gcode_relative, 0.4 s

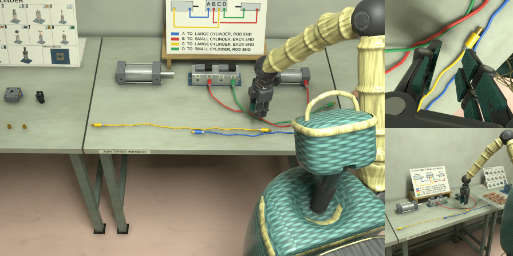R 630 -128 95, 0 1 -100, -100 5 0, 32. Base. Camera -388 500 1476, 58 -20 -79, -32 -95 1

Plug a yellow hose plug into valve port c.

G91 G1 X-34.2 Y-5.9 Z-24.0 A-0.2 B0.0 C-12.6 S31.7
